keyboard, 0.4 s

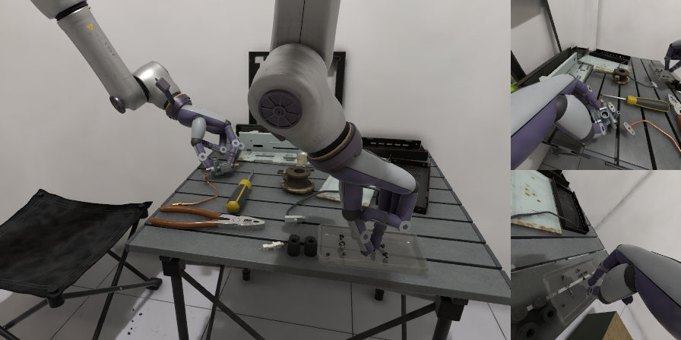R 159 286 397, 8 99 -12, 95 -4 32, 0, tips 17 42 137, 23 58 138, 5 33 81, -11 28 70. L -82 297 710, 19 78 -60, -95 0 -30, 30, tips 17 -29 136, 24 -73 137, 6 -79 137, -11 -28 70. Camera 320, 0 40 91, 100 1 0

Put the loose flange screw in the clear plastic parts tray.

R> f14 e1 L> x15 thumb -1 1 0
